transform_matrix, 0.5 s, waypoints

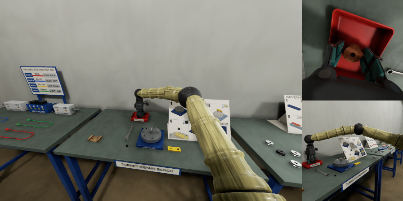R 983 -200 24, 1 0 -100, -89 45 -1, 58. Base. Camera 139 -30 532, 88 -29 -37, -32 -95 0
matrix: -0.446 -0.895 0.006 0.983 -0.895 0.446 0.001 -0.200 -0.004 -0.005 -1.000 0.024; gripper: 0.058
base: 0.000 0.000 0.000

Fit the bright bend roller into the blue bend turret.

matrix: -0.446 -0.895 0.009 0.983 -0.895 0.446 0.001 -0.200 -0.005 -0.008 -1.000 0.036
